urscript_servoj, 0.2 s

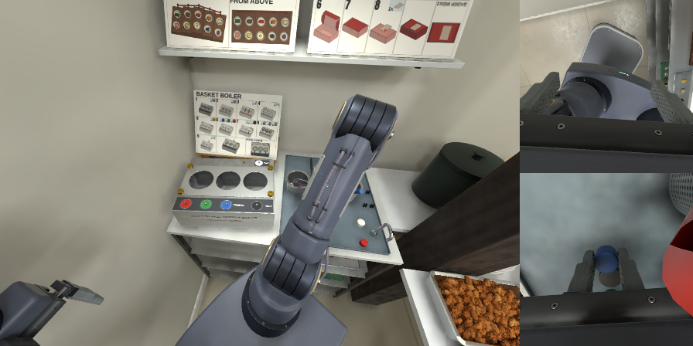R joints 75 21 2 116 -16 23 -89, 157 -531 52, 0 0 -100, 49 -87 0, 27. L joints -42 -12 -4 114 -16 90 60, 251 156 381, 0 0 -100, 34 -94 0, 110. Torso joints 596. Base. Head -47 48. Camera 25 -59 768, 46 -49 -74, -73 -68 0
servoj([1.3098, 0.3726, 0.0366, 2.0330, -0.2770, 0.4089, -1.5601]) # right
rq_move(193) # right
servoj([-0.7300, -0.2012, -0.0668, 1.9858, -0.2875, 1.5756, 1.0411]) # left
rq_move(0) # left
set_torso([0.596])
set_base([0.000, 0.000, 0.0000])
set_head([-0.8195, 0.8394])

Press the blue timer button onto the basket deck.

servoj([1.3243, 0.2239, 0.0741, 2.0447, -0.2301, 0.5487, -1.5958]) # right
rq_move(252) # right
set_base([0.000, 0.000, 0.0003])
